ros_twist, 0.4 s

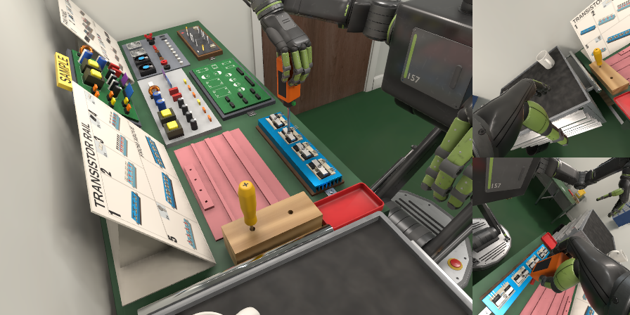R 386 -158 1017, 6 1 -100, -19 98 0, 37, tips 19 19 125, 20 70 126, 3 70 126, -13 70 122, -27 64 109. L 458 289 1124, 0 0 -100, -100 0 0, 96, tips 15 12 123, 21 -106 124, 4 -106 125, -13 -107 122, -28 -104 102. Base. Camera 814 425 1431, -30 -67 -68, -87 49 -10

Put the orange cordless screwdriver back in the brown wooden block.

right_twist: {linear: {x: 0.000, y: 0.002, z: 0.022}, angular: {x: 0.00, y: 0.00, z: 0.00}}
right_gripper: {position: 0.020}
right_thumb: {thumb_x: 0.006, thumb_y: 0.045, thumb_z: -0.028}
right_index: {index_x: 0.000, index_y: -0.025, index_z: -0.013}
right_middle: {middle_x: 0.001, middle_y: -0.014, middle_z: -0.007}
right_ring: {ring_x: 0.002, ring_y: -0.009, ring_z: -0.001}
right_little: {little_x: 0.000, little_y: 0.000, little_z: 0.000}
left_twist: {linear: {x: 0.000, y: 0.000, z: 0.000}, angular: {x: 0.00, y: 0.00, z: 0.00}}
left_gripper: {position: 0.096}
left_thumb: {thumb_x: 0.000, thumb_y: 0.000, thumb_z: 0.000}
left_index: {index_x: 0.000, index_y: 0.000, index_z: 0.000}
left_middle: {middle_x: 0.000, middle_y: 0.000, middle_z: 0.000}
left_ring: {ring_x: 0.000, ring_y: 0.000, ring_z: 0.000}
left_little: {little_x: 0.000, little_y: 0.000, little_z: 0.000}
cmd_vel: {linear: {x: 0.000, y: 0.000}, angular: {z: 0.000}}
